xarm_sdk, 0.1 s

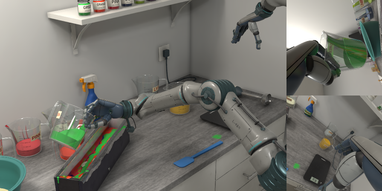R 570 -164 412, 0 0 -100, 99 13 0, 93, tips 15 -10 122, 21 103 119, 4 105 123, -13 105 119, -28 101 98. L 627 501 241, -48 87 -13, -80 -49 -33, 0, tips 15 -41 121, 21 -52 120, 5 -55 122, -12 -61 118, -27 -62 108. Camera -519 1003 854, 78 -49 -38, -55 -84 -4
right.set_servo_cartesian([570.3, -163.9, 411.6, 179.9, 0.0, 97.3])
right.set_gripper_position(850)
right.move_thumb(14.8, -9.7, 122.0)
right.move_index(21.3, 103.4, 119.1)
right.move_middle(3.9, 105.1, 122.9)
right.move_ring(-12.6, 105.4, 119.5)
right.move_little(-28.4, 101.5, 98.4)
left.set_servo_cartesian([627.1, 500.8, 240.9, -111.3, 69.0, 8.9])
left.set_gripper_position(0)
left.move_thumb(15.3, -40.5, 121.2)
left.move_index(20.7, -52.5, 120.3)
left.move_middle(5.1, -54.6, 122.3)
left.move_ring(-12.1, -60.5, 118.5)
left.move_little(-26.8, -62.2, 108.0)

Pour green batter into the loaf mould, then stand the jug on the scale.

right.set_servo_cartesian([569.9, -164.2, 411.8, 179.9, 0.0, 97.3])
left.set_servo_cartesian([626.8, 500.5, 241.7, -110.6, 68.8, 9.5])
left.move_thumb(19.4, -69.9, 104.8)
left.move_index(19.7, -38.5, 114.3)
left.move_middle(4.8, -45.1, 117.5)
left.move_ring(-11.6, -58.0, 117.7)
left.move_little(-26.8, -58.2, 108.0)
